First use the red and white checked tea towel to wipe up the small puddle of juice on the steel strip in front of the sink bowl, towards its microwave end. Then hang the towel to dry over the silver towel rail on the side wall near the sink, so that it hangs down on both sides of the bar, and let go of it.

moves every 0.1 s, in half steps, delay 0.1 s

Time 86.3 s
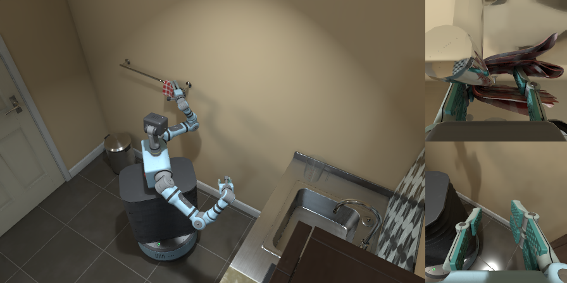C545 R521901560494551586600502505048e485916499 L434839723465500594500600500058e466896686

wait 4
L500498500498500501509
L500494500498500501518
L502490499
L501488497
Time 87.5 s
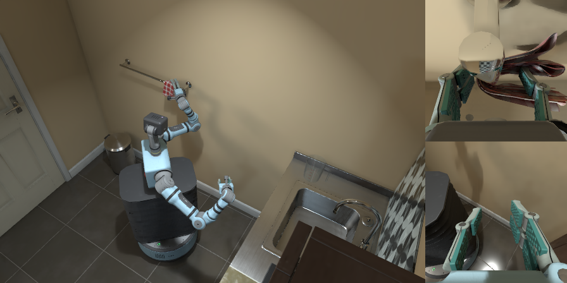C545 R521901560494551586600502505048e486916499 L436837722465501594500600499076e470893681

L522500481
L527500477
L531500472
L534498469
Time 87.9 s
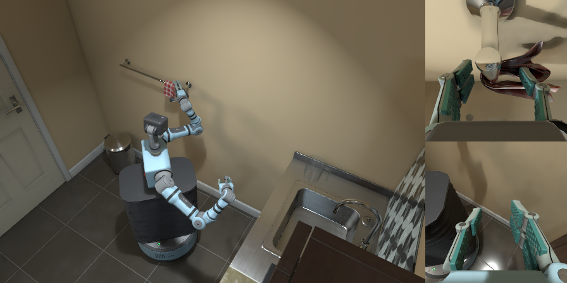C545 R521901560494551586600502505048e486916499 L441837717465500594500600499076e475894672

L535498462498498501500
L534498455496494502500
L534496445495488504500
L531492435494484505500
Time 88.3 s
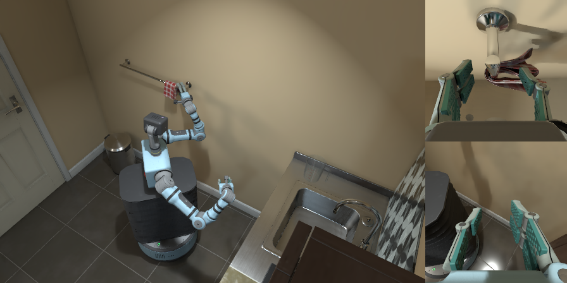C545 R521901560494551586600502505048e486916499 L448836709463502593499600498076e480895658

L528486427490480507500
L523484432491480509500
L515488456494486507500
L505496487
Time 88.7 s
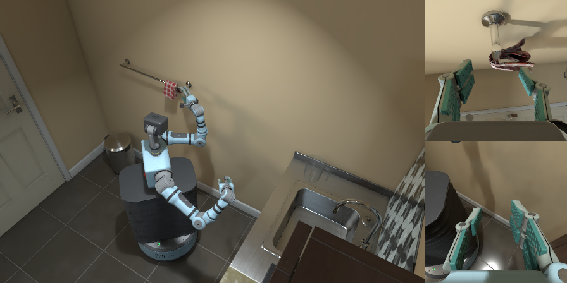C545 R521901560494551586600502505048e486916499 L454834694452505587495600491076e482891641

L498500501500498500500
hold
hold
hold
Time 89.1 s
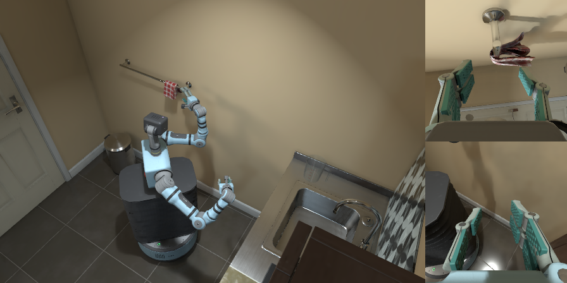C545 R521901560494551586600502505048e485916499 L455833693449505586494599491076e482890640

hold
hold
hold
hold
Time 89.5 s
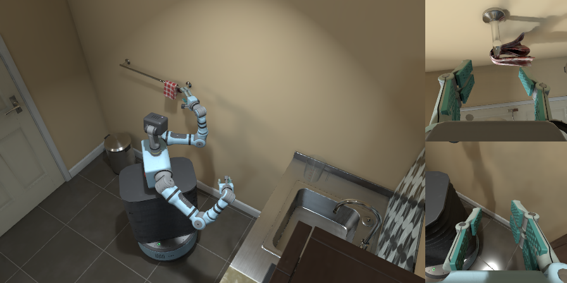C545 R521901560494551586600502505048e485916499 L455833693449505586494599491076e482890640

L500500500
hold
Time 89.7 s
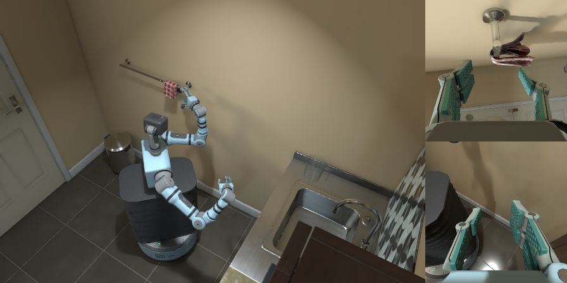C545 R521901560494551586600502505048e485916499 L455833693449505586494599491076e482890640

hold
hold
hold
hold
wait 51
done
